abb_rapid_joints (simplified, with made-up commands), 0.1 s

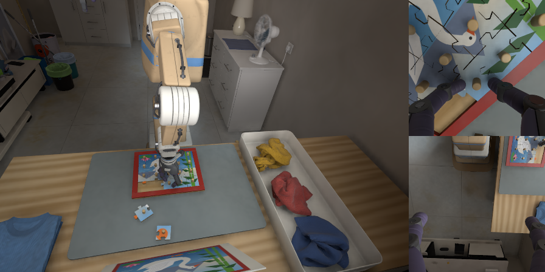R joints 164 -19 -132 72 7 83 147, 279 54 616, 0 0 -100, 0 100 0, 126, tips 0 -74 146, 0 74 147. L joints -9 79 -75 112 -6 -32 45, 34 445 43, 0 0 -100, -70 71 0, 28, tips 0 23 146, 0 -22 146. Torso joints 669. Base. Camera 59 970 805, -21 -71 -68, -98 19 10
T_ROB_R: MoveAbsJ [164.1,-19.5,-132.4,71.7,6.8,83.3,147.3], v10, fine, tool0;
T_ROB_R: g_MoveTo 126.1;
T_ROB_R: Set_thumb [0.0,-74.4,146.1];
T_ROB_R: Set_index [0.0,73.6,146.7];
T_ROB_L: MoveAbsJ [-9.4,79.3,-75.4,111.6,-5.6,-32.2,44.8], v10, fine, tool0;
T_ROB_L: g_MoveTo 28.4;
T_ROB_L: Set_thumb [0.0,22.6,146.2];
T_ROB_L: Set_index [0.0,-22.4,146.4];
Set_torso [669.2];
Set_base [0.0,0.0,0.0];

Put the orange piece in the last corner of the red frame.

T_ROB_L: MoveAbsJ [-9.5,80.1,-75.4,112.6,-5.5,-32.3,45.0], v40, fine, tool0;
T_ROB_L: Set_thumb [0.0,23.4,146.4];
T_ROB_L: Set_index [0.0,-22.2,146.4];
